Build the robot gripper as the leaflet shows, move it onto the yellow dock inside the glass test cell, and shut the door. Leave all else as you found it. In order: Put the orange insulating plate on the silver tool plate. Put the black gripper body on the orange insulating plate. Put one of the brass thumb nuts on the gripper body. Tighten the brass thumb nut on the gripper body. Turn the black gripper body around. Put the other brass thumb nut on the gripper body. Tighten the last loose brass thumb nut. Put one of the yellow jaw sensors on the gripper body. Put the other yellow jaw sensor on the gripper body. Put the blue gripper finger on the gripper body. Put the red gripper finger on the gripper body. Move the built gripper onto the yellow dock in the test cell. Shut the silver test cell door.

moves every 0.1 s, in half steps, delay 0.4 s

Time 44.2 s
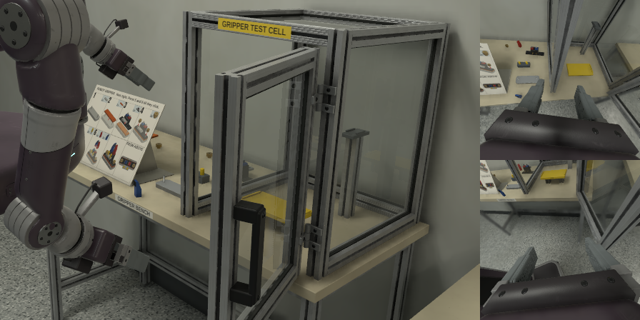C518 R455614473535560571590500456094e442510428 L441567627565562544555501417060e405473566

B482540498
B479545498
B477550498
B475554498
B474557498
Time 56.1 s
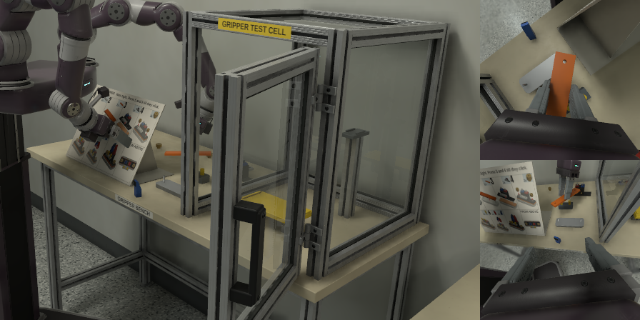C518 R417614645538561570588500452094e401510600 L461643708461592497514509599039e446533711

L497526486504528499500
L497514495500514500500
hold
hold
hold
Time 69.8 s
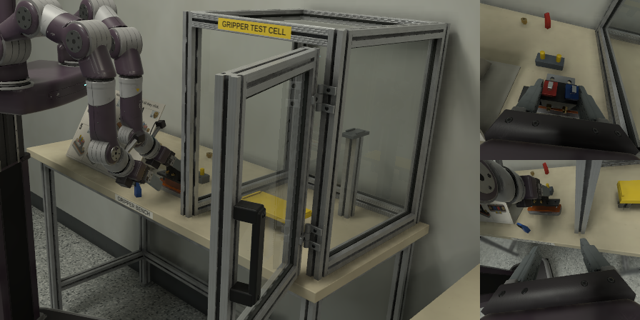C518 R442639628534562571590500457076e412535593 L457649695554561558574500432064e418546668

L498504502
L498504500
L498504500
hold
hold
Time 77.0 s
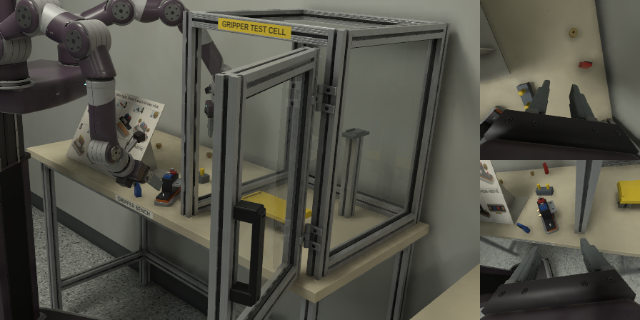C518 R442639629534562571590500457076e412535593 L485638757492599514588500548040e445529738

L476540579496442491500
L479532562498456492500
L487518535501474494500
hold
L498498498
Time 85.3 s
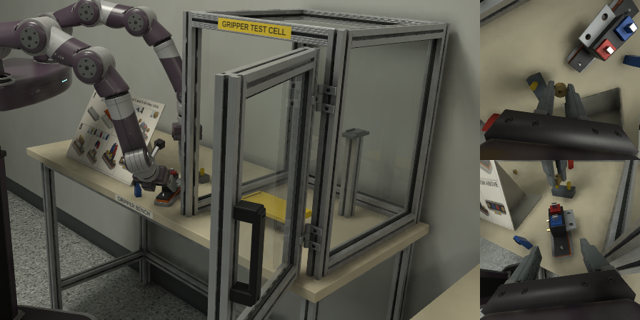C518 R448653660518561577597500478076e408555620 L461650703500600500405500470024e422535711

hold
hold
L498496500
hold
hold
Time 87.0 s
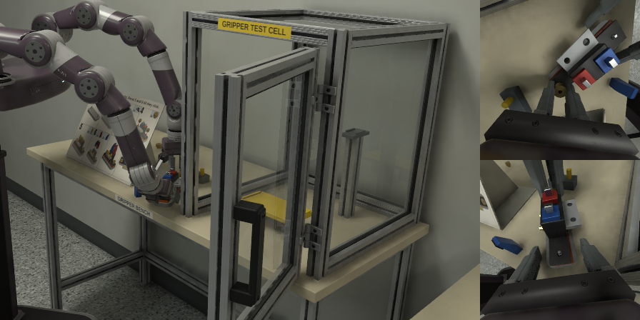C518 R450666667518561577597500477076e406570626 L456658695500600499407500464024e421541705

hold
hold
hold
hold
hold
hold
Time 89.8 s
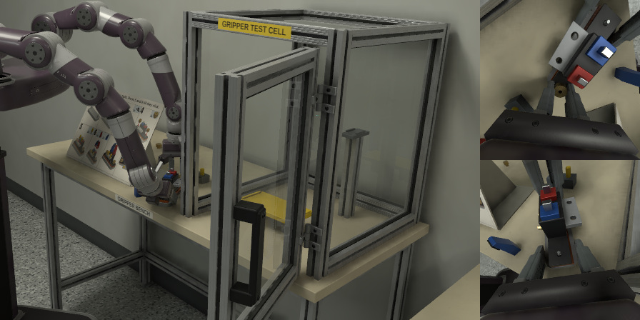C518 R450667668519561577597500476058e406570626 L456660695500600498400500505024e421543705

L498500498500620500500
L498500498500618502500
L498500498500618502500
L498500498500618500500
L498500498500618500500
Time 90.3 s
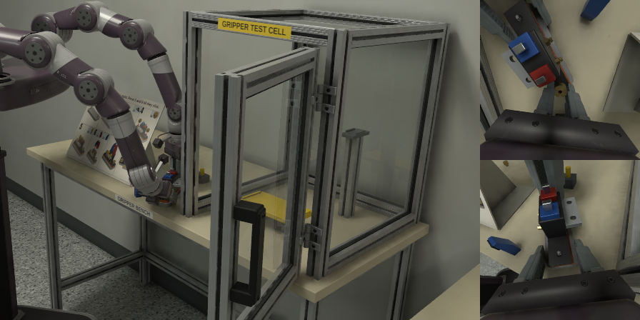C518 R450667668519561577597500476058e406570626 L457660695499600499457501590024e421544705

L498500498500618502500
L496500499500618500500
L496500501500616500500
L496500501500618502500
L496500501500618502500
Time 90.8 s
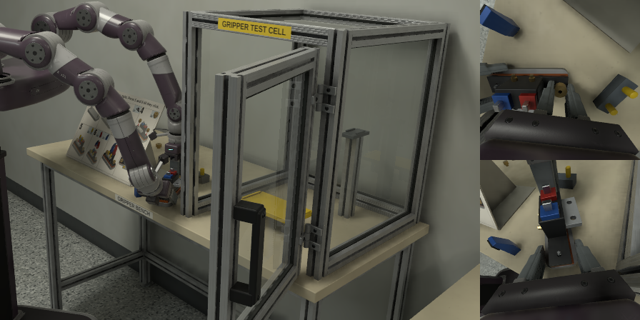C518 R450667668519561577597500476058e406570626 L457660694499600501558500581024e421544704

L496500501498620502500
L496500501498620502500
L496500501500618500500
L496500501500618500500
L497500503500610502500
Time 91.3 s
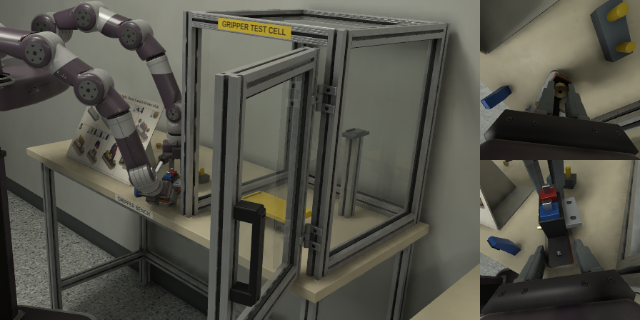C518 R450667668519561577597500476058e406570626 L456660694500600502599500489024e421544704

L496500501500570500500
L498500500500528500500
hold
hold
L498500500500500500510
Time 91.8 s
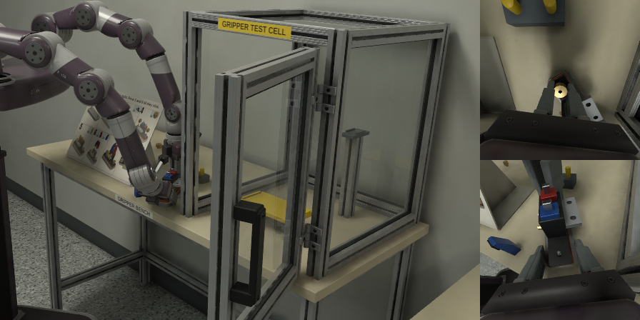C518 R450667668519561577597500476058e406570626 L456660694501600501543500410024e421543704

L498500500500500500505
hold
hold
L498496500
L498484502
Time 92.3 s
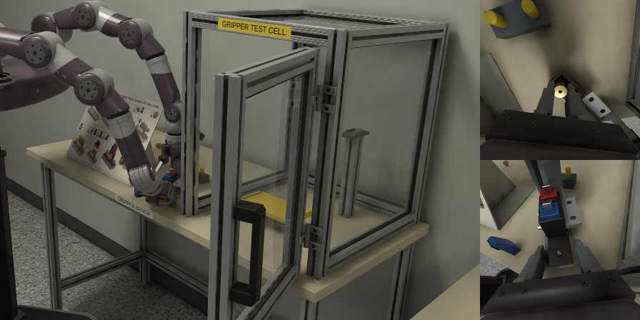C518 R450667667519561577597500476058e406570626 L456660695501600501538500407033e421543704

L500474502500492500500
L500476502500452500500
L498486500500408500500
L498494500500386500500
L498498500500382500500
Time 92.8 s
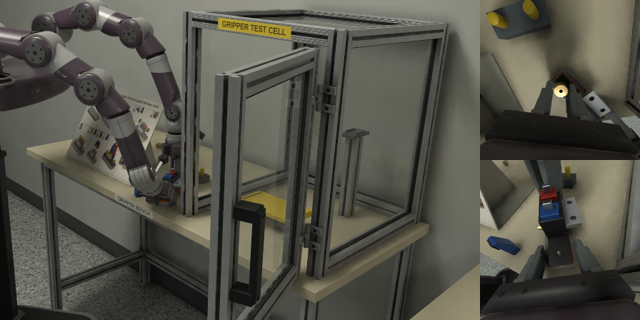C518 R450667667519561577597500476058e406570626 L456658694501600501540500408029e420541704

L498498502500382500500
L498498500502382500500
L498498500502382500500
L498498500500380500500
L498498500500380500500
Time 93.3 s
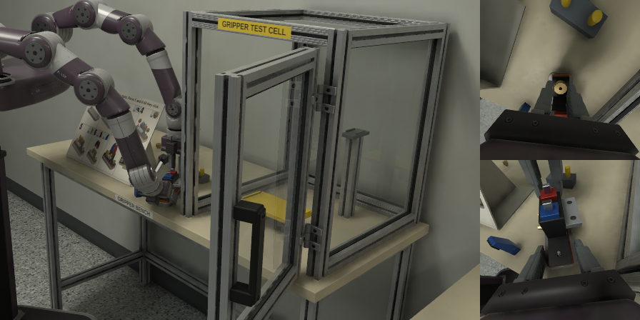C518 R450667667519561577597500476058e406570626 L456656695500600501598500479029e420540705

L498498500500382500500
L498498500500382498500
L498498500502382498500
L498498500500382500500
L498498500500380500500
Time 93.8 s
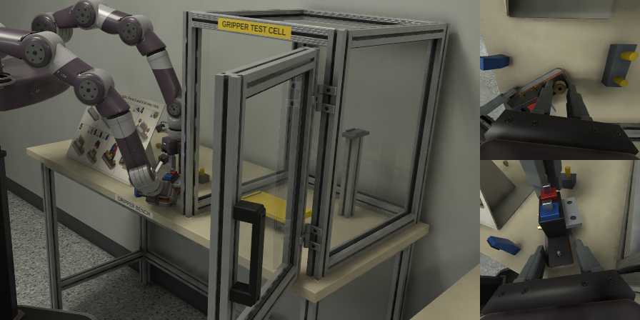C518 R450667667519561577597500476058e406570626 L456656694498600501565501576029e420540705

L498498500500382500500
L498498500500382498500
L498498500500382498500e504498499
L498498500500382500500
L498498500500382500500
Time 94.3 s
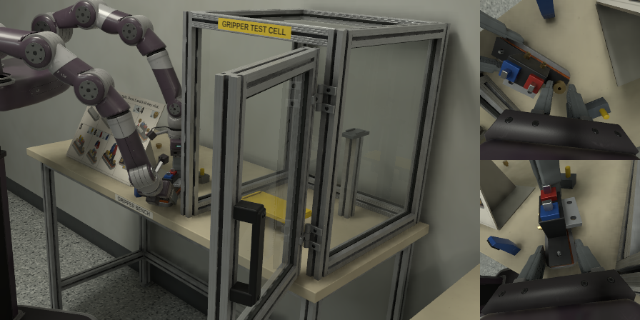C518 R450667667519561577597500476058e406570626 L456656694499600499465500594029e420540705

L498500500502382500500
L498500500502380500500
L498504500500388498500
L498512500500430498500
L498520502500474500500
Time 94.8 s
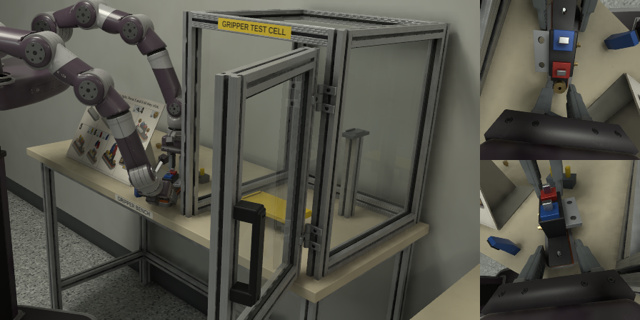C518 R450667668519561577597500476058e406570626 L456656694500600499401500514029e421540705

L498516500500496500500
L498506500500500498471
hold
hold
hold
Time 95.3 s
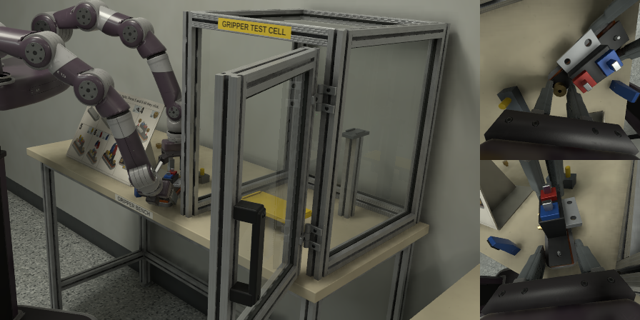C518 R450667668519561577597500476058e406570626 L456660694500600499408500461029e421543705

L498498500500508500500
L498498500500548500500
L498498500500592500500
L498498500500616500500
L496498501500620500500
L496498501500620500500
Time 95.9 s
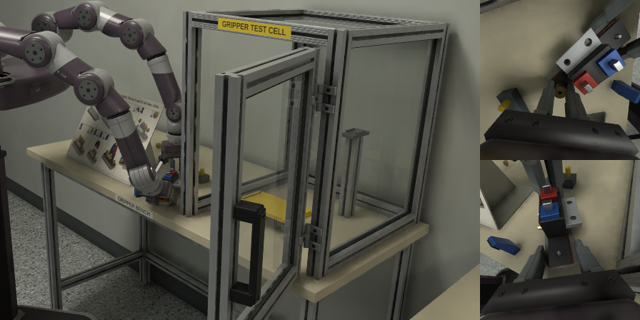C518 R450667668519561577597500476058e406570626 L456660694500600499403500474024e421543705

L496498501498620502500
L496498501498620502500
L496498501500620500500
L496498501500620500500
L496498501500620502500
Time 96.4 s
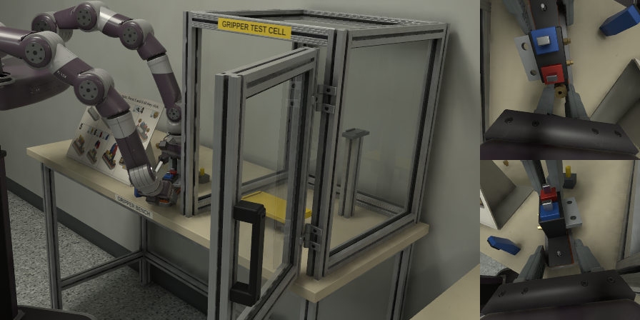C518 R450667668519561577597500476058e406570626 L456660694499600499431500572024e421543705

L498498500500622502500
L498498502500620502500
L498498502500622500500
L498498502500622500500
L498498502500622502500
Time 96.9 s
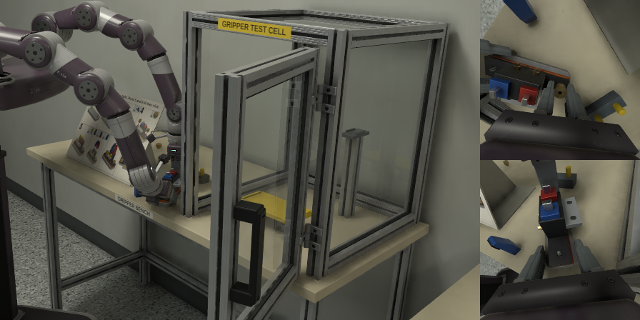C518 R450667668518561577597500477058e406570626 L456660694499600500531500595024e421544705

L498498502500620502500
L498498502498620502500
L498498502498620500500
L498498502500620500500
L498498502500618500500
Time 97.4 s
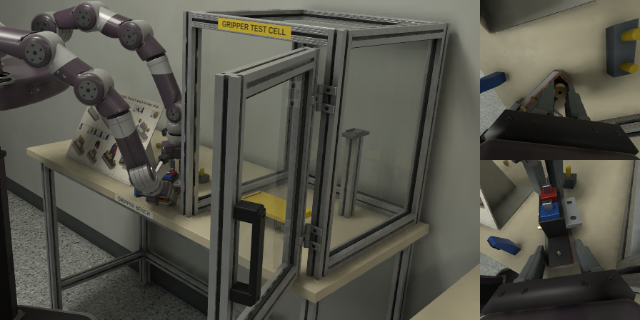C518 R450667668518561577597500476058e406570626 L456660694500600501599500515024e421544704

L498498502500620500500
L498498500500614500500
L498498500500574500500
L498498500500528500500
hold
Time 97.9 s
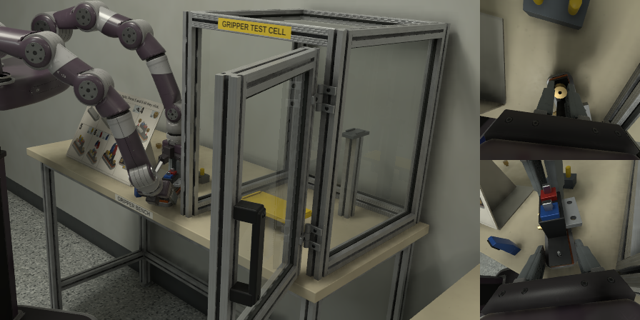C518 R450667668519561577597500476058e406570626 L456660694501600501560500420024e421543704

hold
L498498500500500500510
L498498500500500500505
hold
hold
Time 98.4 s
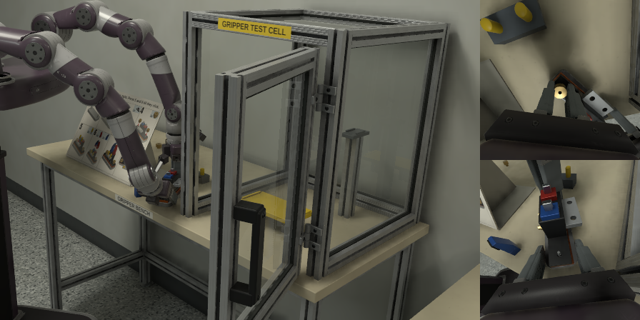C518 R450667668519561577597500476058e406570626 L456660694501600500531500405024e421543704

L498496500
L498486502
L498476500500492500500
L498478500500452500500
L498486500500410500500
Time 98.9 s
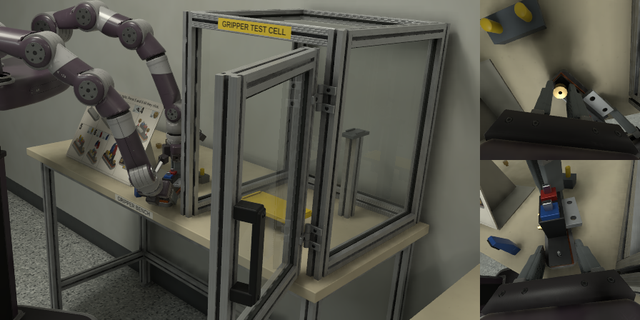C518 R450667667519561577597500476058e406570626 L456660694501600500531500405029e421543704

L498494502500386500500
L498496500502380500500
L498498500502382500500
L498498500500382500500
L496498501500382500500
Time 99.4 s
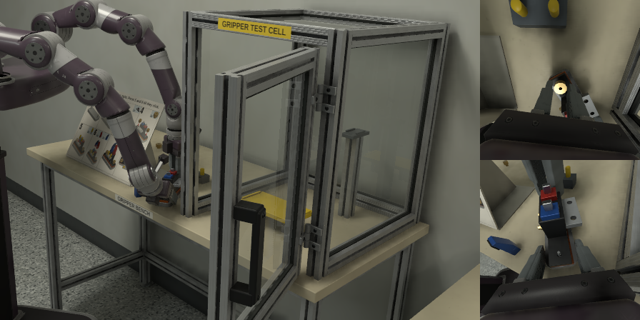C518 R450667667519561577597500476058e406570626 L456657695501600501576500435029e420540705

L498498500500382500500
L498498500500382500500
L498498500500382500500
L498498500502380500500
L498498500502380500500
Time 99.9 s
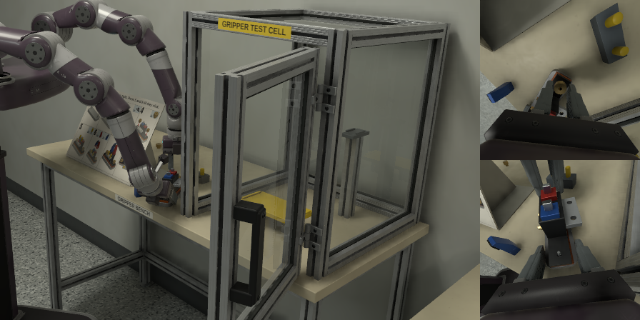C518 R450667667519561577597500476058e406570626 L456657694499600501593500536029e420540704

L496498501500382498500
L496498501500382498500
L498498500500384500500
Re502502500 L500498500500382500500e508500500
L498498500500380500500
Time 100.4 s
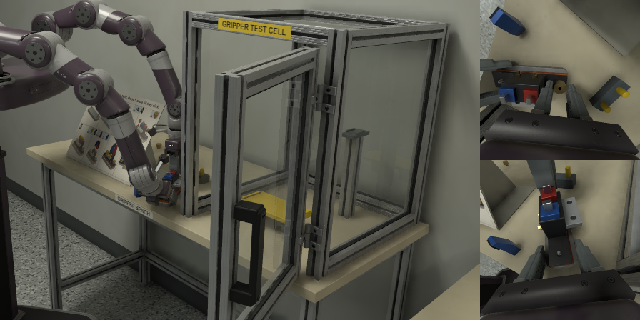C518 R450667668519561577597500476058e406570626 L456657694499600500513500599029e420540705

L498498500500382498500
L498498500502384498500
L498498500502382500500
L498500500500380500500
L500504500500390498500
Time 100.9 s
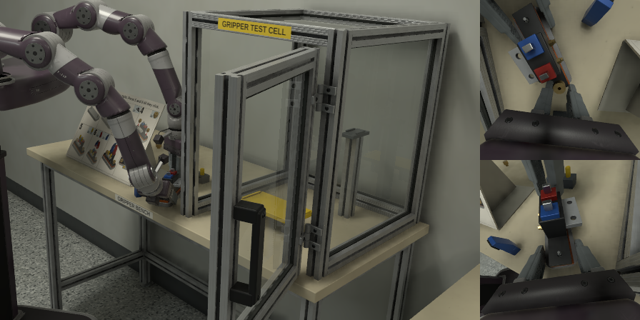C518 R450667668519561577597500476058e406570626 L456657694499600499420500560029e421540705

L498514500500430498500
L498520500500472500500
L498516500
L498506500500500500471
hold
